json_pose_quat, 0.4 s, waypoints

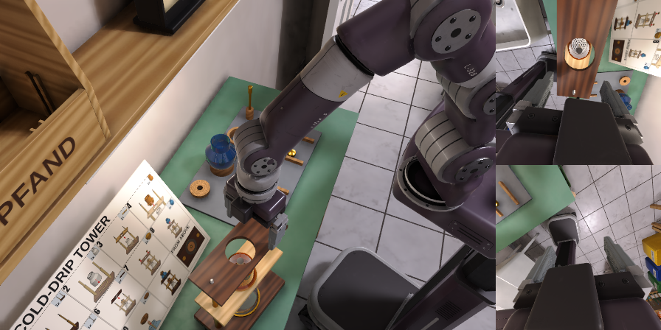R 336 -240 278, 0 0 -100, 0 -100 0, 94. L 265 474 311, 0 1 -100, 100 2 0, 92. Base. Camera 35 754 959, 41 -46 -79, -74 -67 1
{"right": {"position": [0.336, -0.240, 0.278], "rotation": [0.001, 1.000, 0.000, -0.001], "gripper": 0.094}, "left": {"position": [0.265, 0.474, 0.311], "rotation": [0.001, -0.700, -0.714, -0.004], "gripper": 0.092}, "base": [0.000, 0.000, 0.000]}

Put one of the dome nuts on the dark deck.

{"right": {"position": [0.336, -0.241, 0.277]}, "left": {"position": [0.303, 0.373, 0.308], "rotation": [0.000, -0.825, -0.565, -0.002]}}
